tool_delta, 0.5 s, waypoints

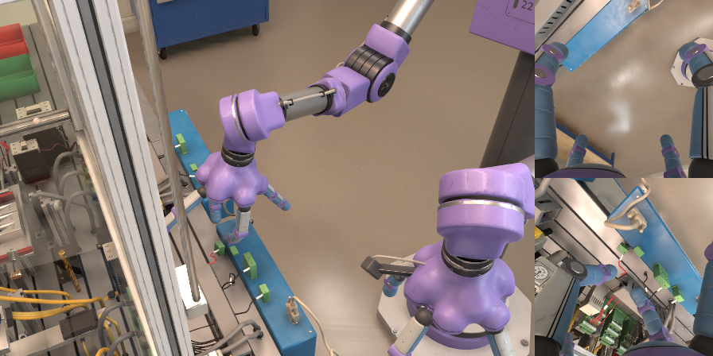R -103 874 738, -21 97 -8, 47 3 -88, 35, tips 0 -27 179, 146 0 158, 0 27 179, -146 0 158. L 240 726 401, 6 100 -4, -56 6 83, 195, tips 0 110 179, 110 0 179, 0 -110 179, -110 0 179. Camera 986, -1 71 71, 100 1 0

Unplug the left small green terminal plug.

R519623495513488508501t500500500i500500500m500500500r501500501 L500500500
